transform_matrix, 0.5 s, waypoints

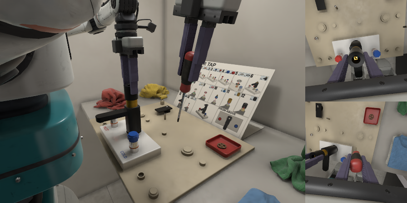R 395 -112 303, 0 21 -98, 0 -98 -21, 29. L 331 98 223, 0 0 -100, 0 -100 0, 47. Base. Camera 117 -397 382, 49 79 -36, 85 -53 -2
right matrix: 1.000 0.002 -0.003 0.395 0.002 -0.977 0.212 -0.112 -0.002 -0.212 -0.977 0.303; gripper: 0.029
left matrix: 1.000 0.003 0.001 0.331 0.003 -1.000 0.003 0.098 0.001 -0.003 -1.000 0.223; gripper: 0.047
base: 0.000 0.000 0.000

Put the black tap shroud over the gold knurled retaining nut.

right matrix: 1.000 0.002 -0.002 0.395 0.002 -0.977 0.212 -0.112 -0.002 -0.212 -0.977 0.303; gripper: 0.000
left matrix: 1.000 0.002 0.001 0.332 0.002 -1.000 0.002 0.098 0.001 -0.002 -1.000 0.217; gripper: 0.037
